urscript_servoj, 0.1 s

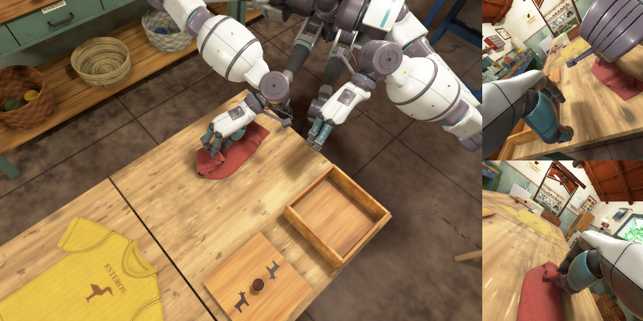R joints 155 28 -109 111 -131 102 -66, 843 -94 55, 35 -24 -90, 74 -52 43, 0, tips 21 43 154, 27 64 155, 6 62 154. L joints 117 56 -47 133 63 -93 53, 685 170 112, 17 -4 -98, -96 21 -17, 59, tips 21 -18 153, 30 -98 155, 5 -98 154. Torso joints 154. Camera 1263 168 855, -46 -19 -87, -45 89 4
servoj([2.7055, 0.4962, -1.9108, 1.9447, -2.2900, 1.7848, -1.1558]) # right
rq_move(255) # right
set_thumb([0.021, 0.043, 0.154]) # right
set_index([0.027, 0.064, 0.155]) # right
set_middle([0.006, 0.062, 0.154]) # right
servoj([2.0357, 0.9704, -0.8167, 2.3154, 1.0920, -1.6149, 0.9312]) # left
rq_move(128) # left
set_thumb([0.021, -0.018, 0.153]) # left
set_index([0.030, -0.098, 0.155]) # left
set_middle([0.005, -0.098, 0.154]) # left
set_torso([0.154])

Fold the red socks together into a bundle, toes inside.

servoj([2.6996, 0.4695, -1.9101, 1.9317, -2.2825, 1.8240, -1.1251]) # right
set_thumb([0.025, 0.073, 0.143]) # right
set_index([0.028, 0.042, 0.146]) # right
set_middle([0.006, 0.055, 0.150]) # right
set_middle([0.006, -0.098, 0.154]) # left
